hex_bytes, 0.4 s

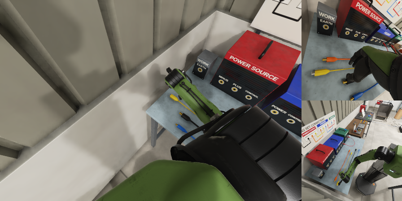R 189 661 433, -6 100 2, 98 5 19, 31, tips 15 24 124, 24 70 125, 6 69 125, -10 40 66. Base. Head -33 58. Camera 800, 0 85 53, 100 0 0

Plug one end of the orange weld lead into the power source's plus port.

8CA8818D78359695BAA1F7FE7EB80080081B80680181C802800800800800800800800800
